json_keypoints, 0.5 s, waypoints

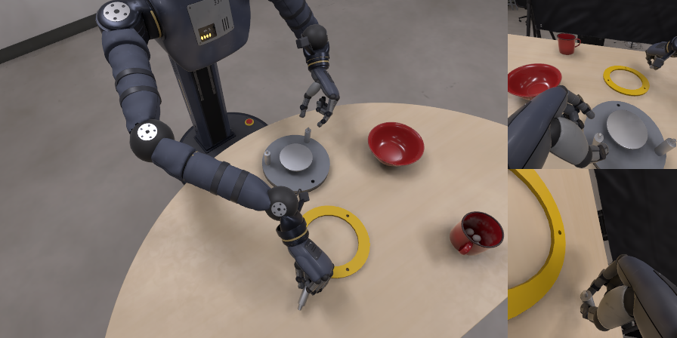R 788 -207 44, 27 -45 -85, 91 42 7, 6, tips 15 31 124, 16 59 125, 7 45 62, -10 42 56, -22 42 51. L 451 94 110, 17 -67 -73, -97 -24 0, 27, tips 15 -17 125, 15 -75 125, 6 -44 74, -10 -40 66, -21 -39 60. Base. Camera 874 -360 815, -46 26 -85, 58 81 -7
{"right": {"points": [755.5, -153.3, 146.2, 776.8, -212.5, 43.2, 800.1, -201.8, 45.0], "thumb": [15.3, 31.3, 123.8], "index": [15.7, 58.7, 125.3], "middle": [6.6, 45.4, 62.3], "ring": [-9.7, 42.0, 56.1], "little": [-21.9, 42.0, 50.7]}, "left": {"points": [430.6, 173.9, 197.5, 427.8, 88.3, 110.2, 473.5, 99.8, 110.2], "thumb": [15.4, -17.3, 124.8], "index": [14.8, -75.4, 125.4], "middle": [6.4, -43.5, 74.5], "ring": [-9.7, -40.4, 66.4], "little": [-21.2, -39.2, 59.7]}, "base": [0.0, 0.0, 0.000]}

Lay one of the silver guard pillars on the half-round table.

{"right": {"points": [758.6, -145.0, 104.7, 793.2, -224.9, 21.5, 810.5, -214.9, 21.5], "thumb": [16.9, 45.7, 119.0], "index": [18.7, 44.3, 119.8], "middle": [6.5, 45.4, 62.2], "ring": [-9.6, 41.2, 57.3], "little": [-21.6, 42.1, 50.5]}, "left": {"points": [430.5, 174.0, 197.4, 427.9, 88.4, 110.2, 473.1, 99.8, 110.1], "thumb": [15.2, -16.8, 124.6], "index": [15.1, -75.4, 125.5], "middle": [6.4, -43.7, 74.7], "ring": [-9.8, -40.5, 66.5], "little": [-21.4, -38.7, 59.6]}, "base": [0.2, 0.0, 0.000]}
